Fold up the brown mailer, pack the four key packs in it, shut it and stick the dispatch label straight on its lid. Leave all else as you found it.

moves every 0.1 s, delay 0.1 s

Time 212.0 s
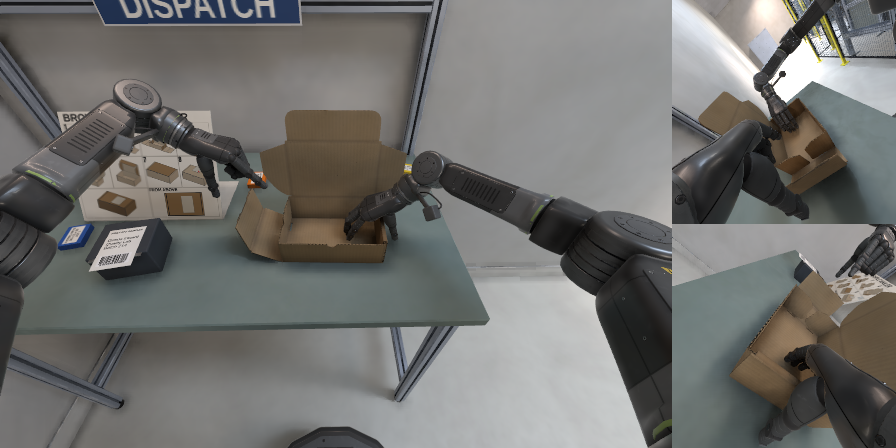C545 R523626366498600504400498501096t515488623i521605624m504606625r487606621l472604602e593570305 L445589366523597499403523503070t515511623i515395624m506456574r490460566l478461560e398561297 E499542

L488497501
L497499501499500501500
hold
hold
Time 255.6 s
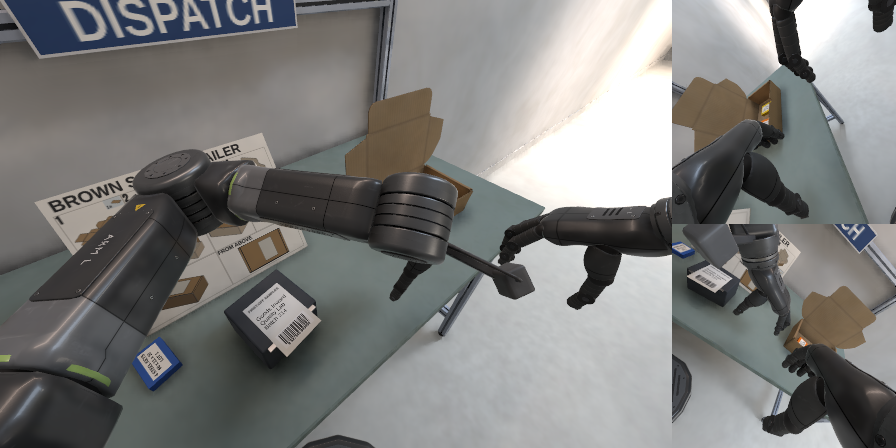C543 R576581301500600500443500582076t515501625i521592626m504592626r487593622l473594607e636564228 L536593315490599508438500422096t515509624i521397625m504397625r488397622l472398603e454557326 E515540

E625482
E602486
E568490
hold
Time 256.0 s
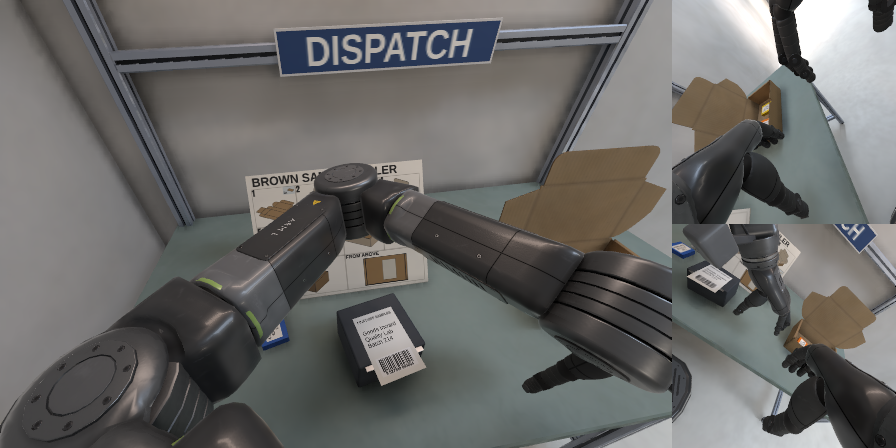C538 R601582255500600500490500600076t515501625i521592626m504592626r487593622l473594607e618566162 L574594287495599511407500462096t515509624i521397625m504397625r488397622l472398603e507559336 E544536

hold
hold
hold
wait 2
L489495506499499501500t500498500i500502500m500501500l500499499
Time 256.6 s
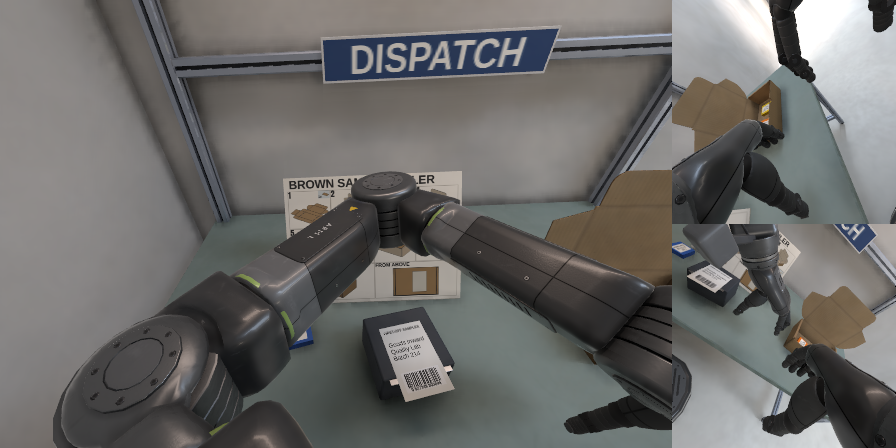C537 R603583246500600500499500600076t515501625i521592626m504592626r487593622l473594607e613566152 L578595280496599512405500470096t515509624i521397625m504397625r488397622l472398603e516559335 E549535

L479490513498499503500t500493500i500506500m500507500r500505499l500502501
L471484520496499504500i500506500m500510500r500510499l500506503
L465482524495498505500t500494500i500505500m500505500r500504500e469491520
L460480527495497506500t500498500i500501500m499500500r500504500l500505503e460479522
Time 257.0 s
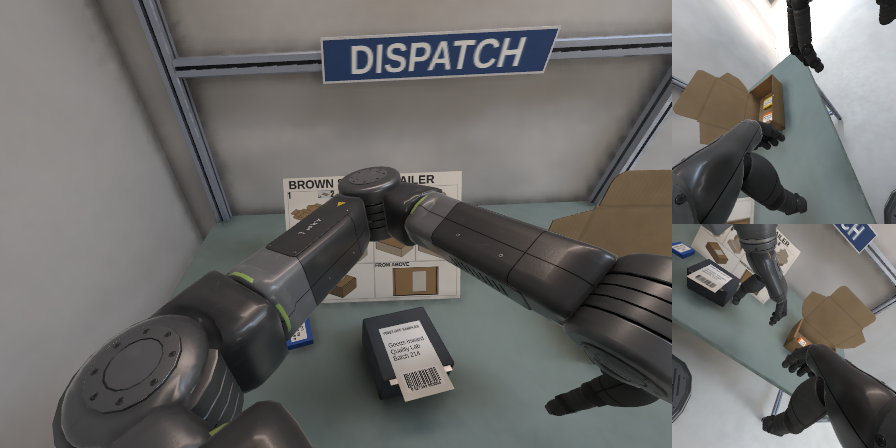C537 R603583246499600500499500600076t515501625i521592626m504592626r487593622l473594607e612566152 L571591285493599509405496469084t515503624i521403625m504404625r488403621l472400605e510558340 E549535

L457478528495498507500t500492501i500504501m500501500l500503502e455479521
L456477528495498507500t500498500i500503500m500502500r500502500l500498499e454487518
L456478529495498508500t500495500i500502500m500501500l500501500e454492515
L456478530495497508500t500491500i500504500m500502500e450488512
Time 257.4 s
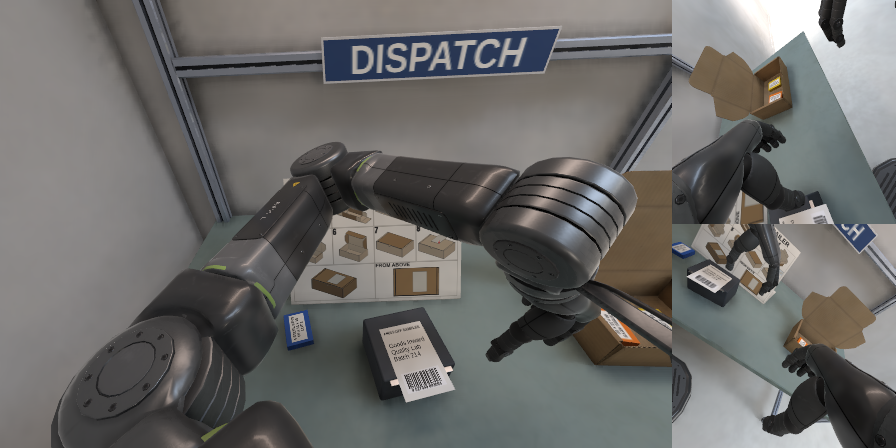C537 R603583246500600500499500600076t515501625i521592626m504592626r487593622l473594607e613566152 L554583296484599501407485466075t515497625i521407626m504406625r488407621l473405607e491552348 E549535

L456479529494497507500t500502500i500500499m500501500l500502501e445486509
L455481529494498507500i500499500l500503501e444491506
L453484530495498506500i500498500l500502501
L453487529498496503500l499500500
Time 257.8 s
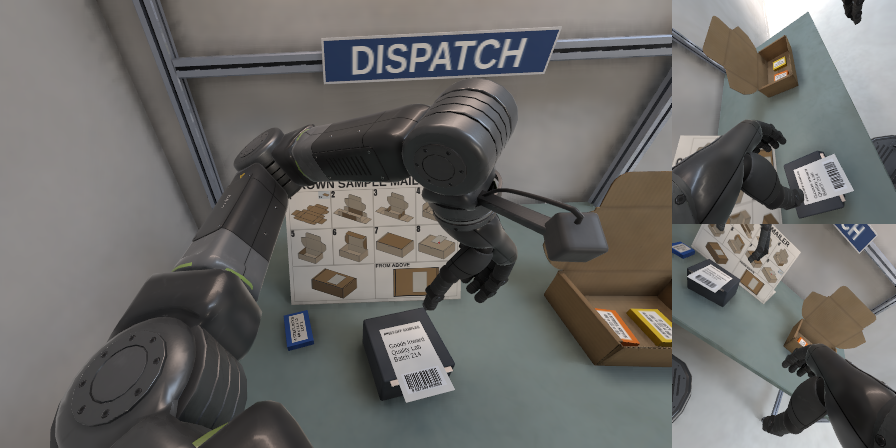C537 R604583246499600500499500600076t515501625i521592626m504592626r487593622l473594607e613566152 L535575308474596492410473465074t515497625i521408625m504407625r488407622l473406607e469548352 E549535

L452490528501495500500l500498500
L451493528502495499500
L451496528501496498500
L450497528501496498500
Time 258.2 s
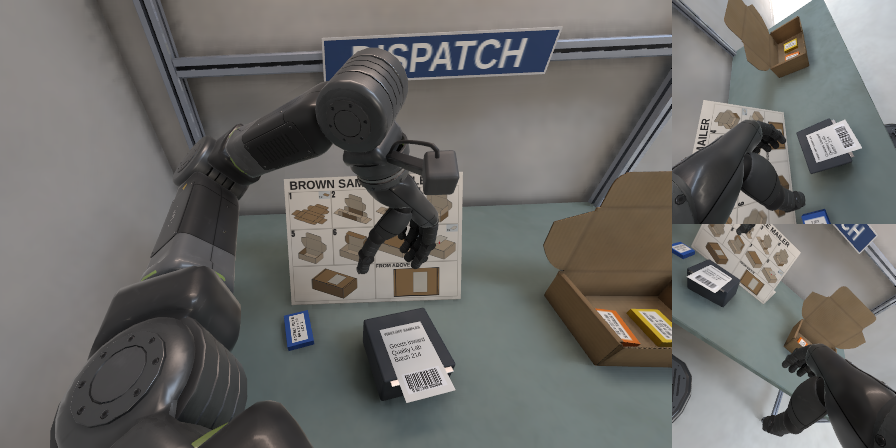C537 R604583246500600500499500600076t515501625i521592626m504592626r487593622l473594607e613566151 L515571319474596489413472459076t515499624i521407625m504407625r488407622l473406608e444550349 E549535

L450497528502496498500
L451496528502495498500
L452496528502495498500
L452497528502495498500
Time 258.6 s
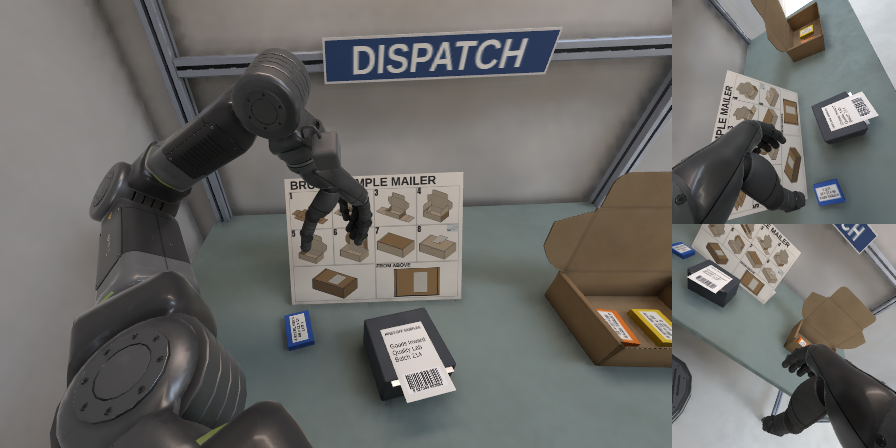C537 R604583246500600500499500600076t515501625i521592626m504592626r487593622l473594607e613566151 L494570331478597490415476453076t515499624i521407625m504407625r488407622l473408608e416555336 E549535

L452497528502496499500e461508460
L451497528501496499500e468510462
L452497528501495498500e474511465
L453498529502495498500
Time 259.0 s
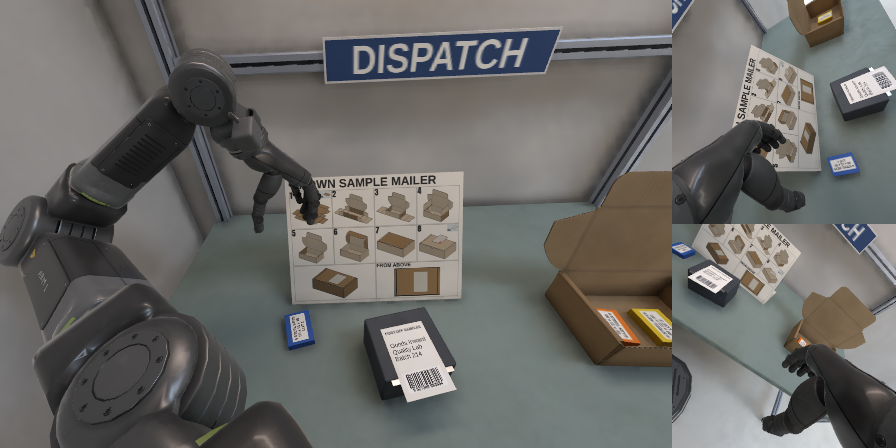C537 R604582246500600500499500600076t515501625i521592626m504592626r487593622l473594607e613566152 L473568343482598491417480447076t515499624i521407625m504407625r488407622l473408608e399558319 E549535

L455499531502496498500
L460503536501499495500
L465507542500502492500
L473513547500505489500e499508498
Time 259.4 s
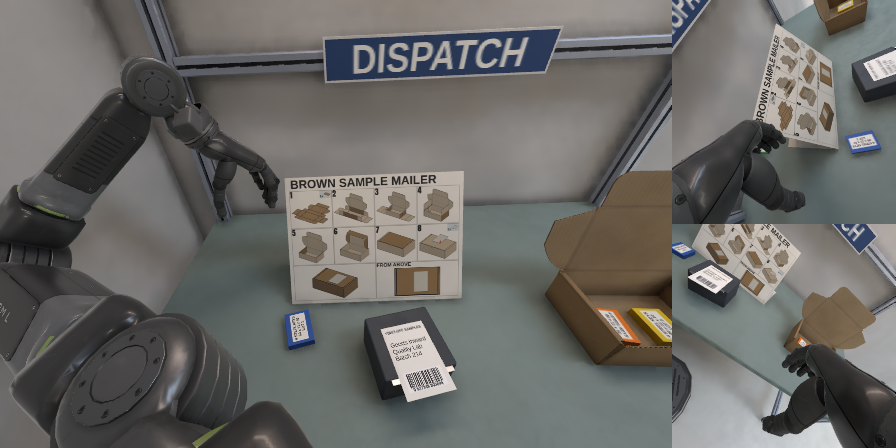C537 R604582246500600500499500600076t515501625i521592626m504592626r487593622l473594607e613566152 L454568356488599491419485443076t515499624i521407625m504407625r488407622l473408608e392561307 E549535

L482517550500508488500t500503500i500497500m500497500r500498500l499496498e505508509
L495522549503510491500t500509500i500492500m500491500r500492500l499493497
L507526547506511495500t500509500m500490500r500492500l500493497
L519527542510512499500t500506499r500493500l500493497
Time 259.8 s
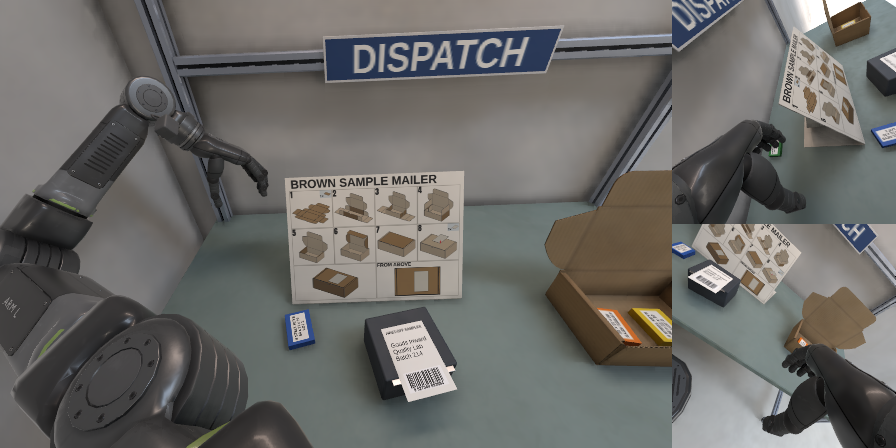C537 R604582246500600500499500600076t515501625i521592626m504592626r487593622l473594607e614566152 L446577379504600493411500453089t515506625i521401626m504401626r488401622l473404606e395563312 E549535

L528528536512512503500i500497500l499496498
L533530534513512504500
L534530534514512504500
L534530533514512504500
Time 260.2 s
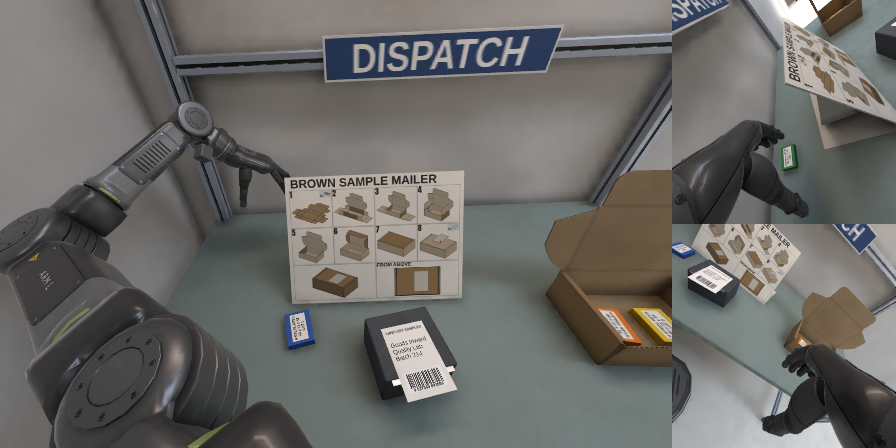C537 R604582246500600500499500600076t515501625i521592626m504592626r487593622l473594607e613566151 L454588393501600507405503468096t515509624i521397625m504397625r488396622l472399604e399561319 E549535

L534530532513512504500l500499499
L532527530512511504500
L528524526511510503500
L523519520509508502500
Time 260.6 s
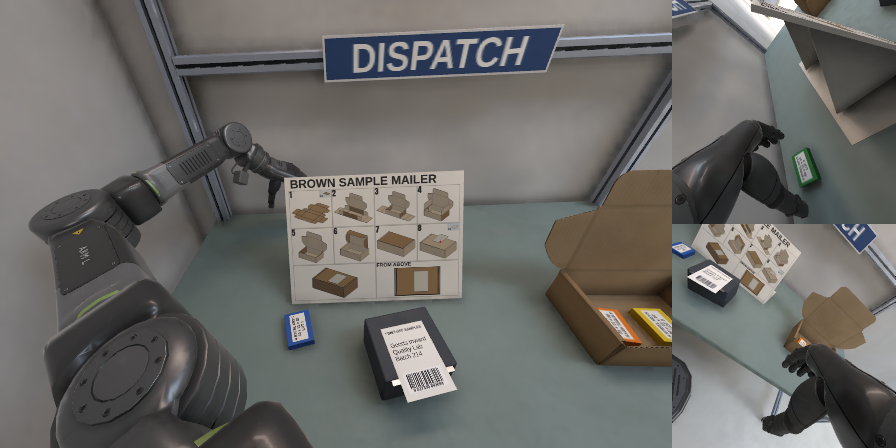C537 R604582246500600500499500600076t515501625i521592626m504592626r487593622l473594607e613566151 L466601408498597524401502484096t515509624i521397625m504397625r488396622l473401605e407559328 E549535

L518513515507506502500
L511506508
hold
hold
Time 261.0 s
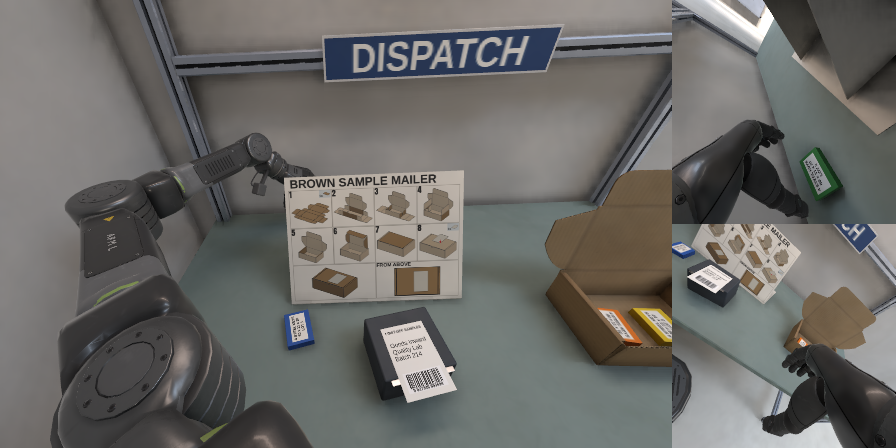C537 R603582246500600500499500600076t515501625i521592626m504592626r487593622l473594607e613566151 L472607416497594534400500493096t515509624i521397625m504397625r488396622l473401605e413559333 E549535

hold
hold
hold
L502499499
L503498498
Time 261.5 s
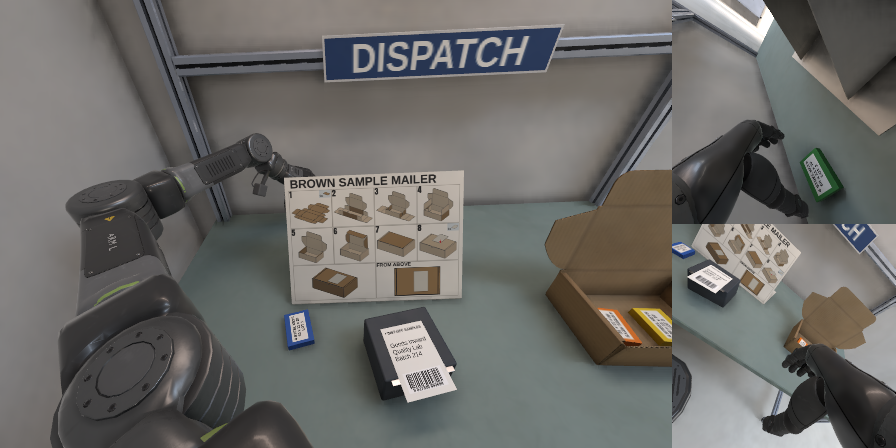C537 R603582246500600500499500600076t515501625i521592626m504592626r487593622l473594607e613566151 L473607415497594534400500493096t515509624i521397625m504397625r488396622l473401605e413559333 E549535

L503498498
hold
hold
L495507500
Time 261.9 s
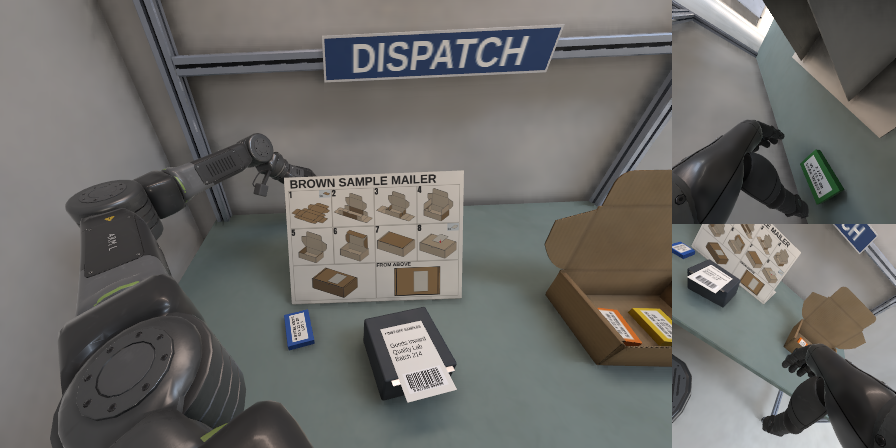C537 R603582246500600500499500600076t515501625i521592626m504592626r487593622l473594607e613566151 L473607415497594534400500493096t515509624i521397625m504397625r488396622l473401605e413559333 E549535

L490517500
L490525500501500500500
L494528499
L498525499
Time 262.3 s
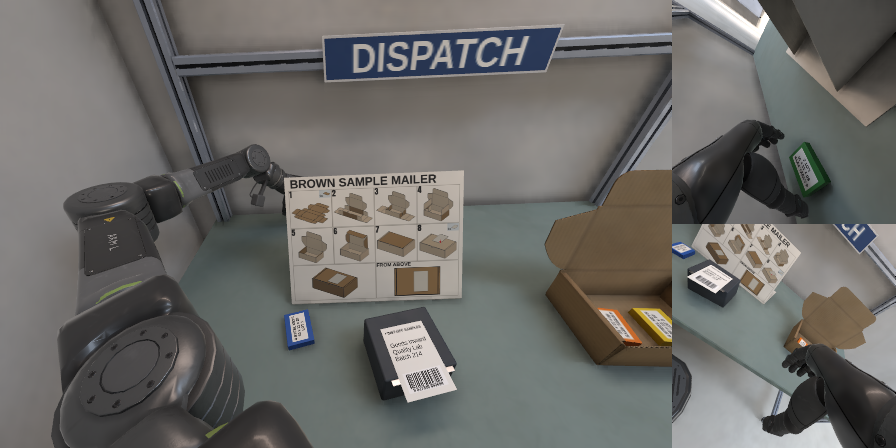C537 R604582246500600500499500600076t515501625i521592626m504592626r487593622l473594607e613566151 L470615415498594534400500493096t515509624i521397625m504397625r488396622l473401605e412559333 E549535

L500520499
L501512499
L501506499
hold
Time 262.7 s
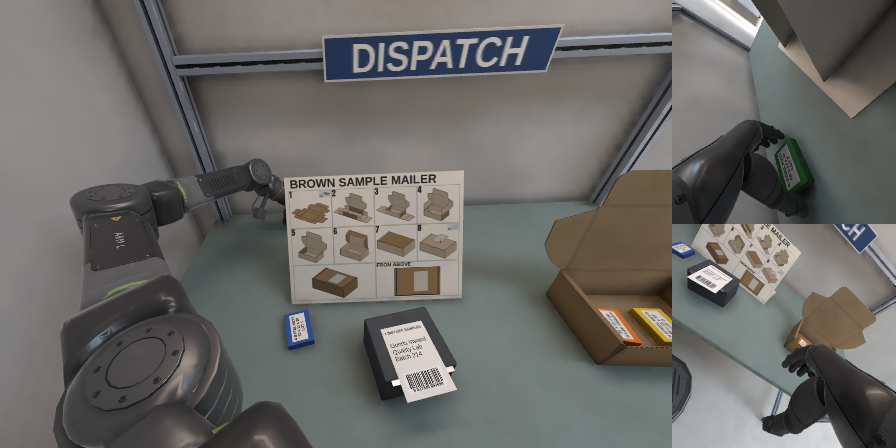C537 R603582246500600500499500600076t515501625i521592626m504592626r487593622l473594607e613566151 L469623415498594534400500493096t515509624i521397625m504397625r488396622l473401605e412560333 E549535

hold
L501499500t500495501i500503500m500503500r500502500l500504502
Lt500493501i500505500m500505500r500504500l500505503
Lt500493500i500505500m500505500r500504500l500505502
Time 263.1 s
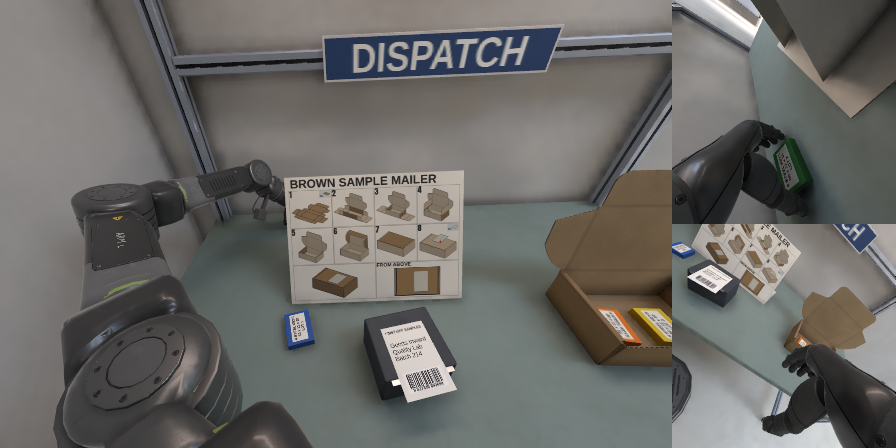C537 R604582246500600500499500600076t515501625i521592626m504592626r487593622l473594607e613566151 L470623415498594535400500493092t515506624i521400626m504399625r488398622l473403606e413560333 E549535

Li500505500m500505500r500504500l500503501
Lt500496500i500505500m500505500r500504500l500504502
Lt500494500i500505500m500505500r500504500l500509502
Lt500494500i500505500m500505500r500505500
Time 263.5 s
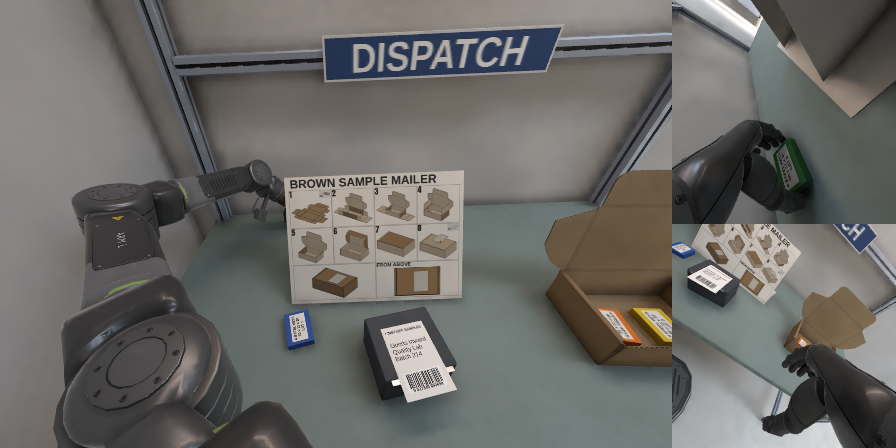C537 R604582246500600500499500600076t515501625i521592626m504592626r487593622l473594607e613566151 L470623415498594535400500493078t515500624i521407625m504405625r488403622l473409608e413560333 E549535

Lt500495500i500505500m500505500r500505500l500505500
Lt499500500i500505500m500505500r500505500l499503500
Li500501500m500505500r499505500l499503500
Lt500498500m500500499r499506500l500497500
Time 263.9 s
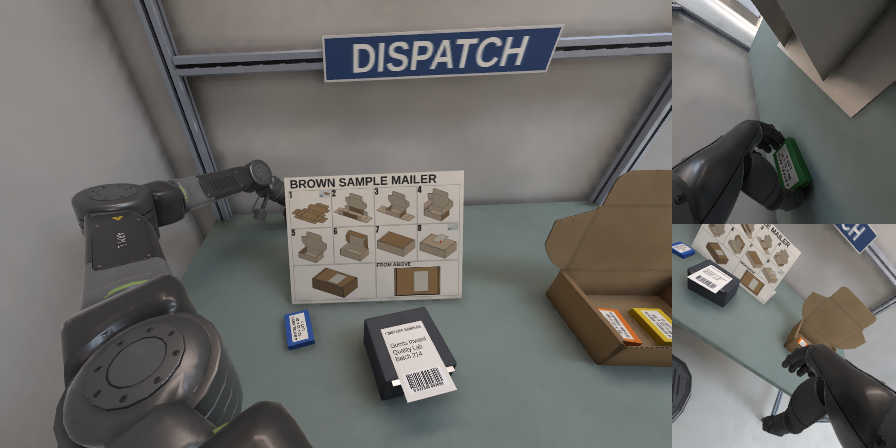C537 R604582246500600500499500600076t515501625i521592626m504592626r487593622l473594607e613566151 L470623415498594534400500493070t515497624i521411625m504411625r488410622l472417609e413560333 E549535

Lt501487500i500504500m500501500r500506500
Lt501478499i500510500m500503500
Lt501475498i500513500m500506500
Lm500507499
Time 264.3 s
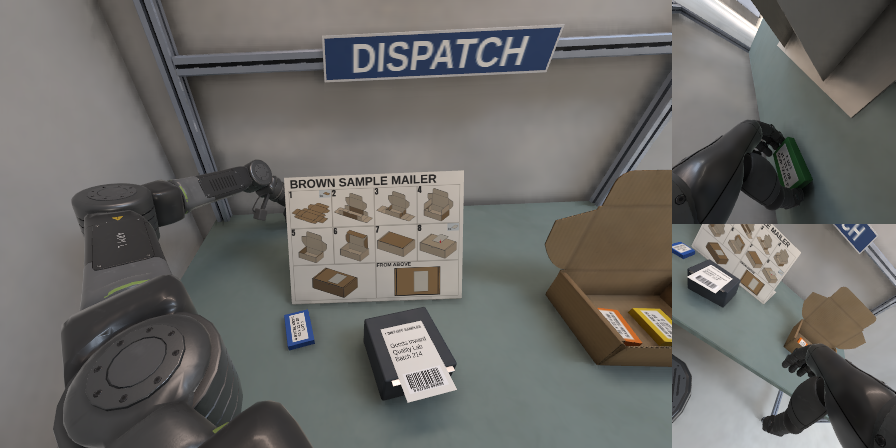C537 R603582246500600500499500600076t515501625i521592626m504592626r487593622l473594607e613566151 L470623415498594535400500493066t515493624i521411625m504411625r488416622l473416609e413560333 E549535

Lt501476497i500515499m500509499r500502500l500502500
hold
Lr500503500
hold
L501498499
L500494499
L500489499
L501481499
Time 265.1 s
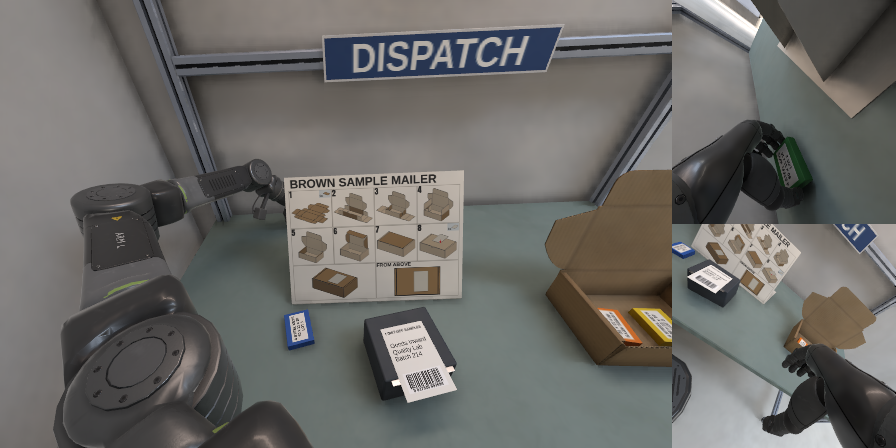C537 R603582246500600500499500600076t515501625i521592626m504592626r487593622l473594607e613566151 L469622415498594534400500493066t516493624i521412625m504411625r488419622l473416609e413560333 E549535

L500475497499500500500
L492471489496496499500
L482469480493491499500
Re500500501 L475466474490487499500e478503478
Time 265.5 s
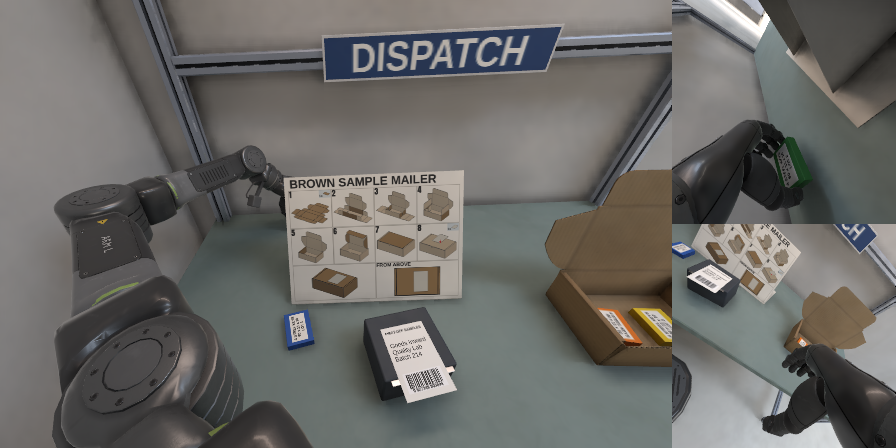C537 R604582246500600500499500600076t515501625i521592626m504592626r487593622l473594607e613566151 L466611411496596529401500487066t516493624i521411625m504411625r488419622l473416609e407559328 E549535

L472463471489486499500e479505478
L472462470488485499500
L472462469488485499500
L473463470488486499500
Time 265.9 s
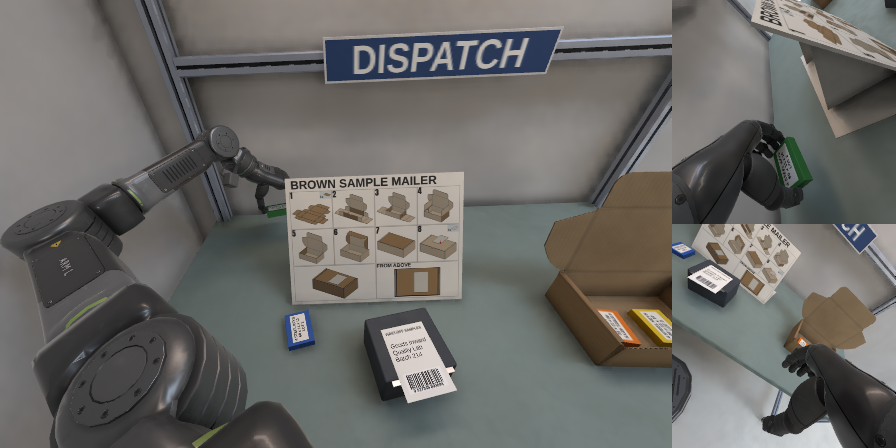C537 R604583246500600500499500600076t515501625i521592626m504592626r487593622l473594607e614567151 L455598400494599514405499468066t516493624i521411625m504411625r488419622l473416609e401561321 E549535

L473463470488486500500
L478464467488487500500
L486465463488490500500
L500470459491500500500e494503490
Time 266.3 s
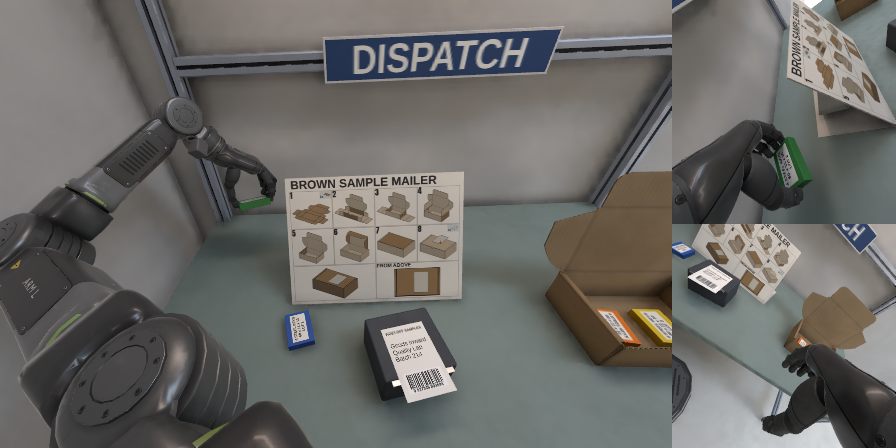C537 R604583246500600500499500600076t515501625i521592626m504592626r487593622l473594607e614567151 L445583385494600497413493451066t515493624i521411625m504411625r488419622l473416609e396561314 E549535

L513474455495510501500e498504496
L523477452497515501500
L527480453497515501500
L533483456497514501500
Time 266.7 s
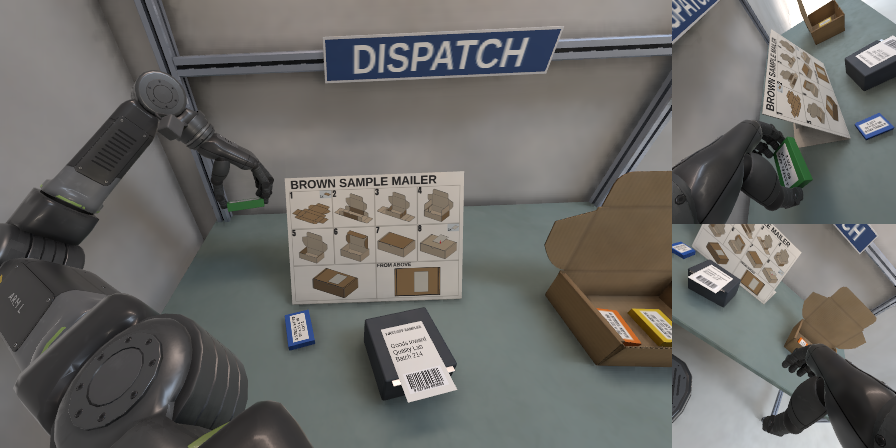C537 R604582246500600500499500600076t515501625i521592626m504592626r487593622l473594607e613567152 L450573366492599491408489463066t515493624i521411625m504411625r488419622l473416609e394562310 E549535

L540487460498512500500
L548493469498508498500
L553497476499505497500e511499519
L555500480499503496500
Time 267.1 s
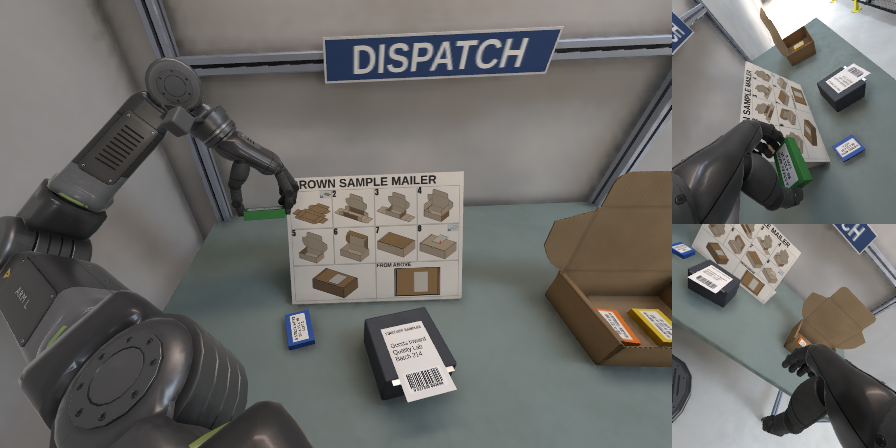C537 R604583246500600500499500600076t515501625i521592626m504592626r487593622l473594607e614567152 L469569350492599491403490477066t515493624i521411625m504411625r488419622l473416609e397561316 E549535

L556501481500503496500
L555502482499502496500
L555502482500502496500
L556503482500502496500
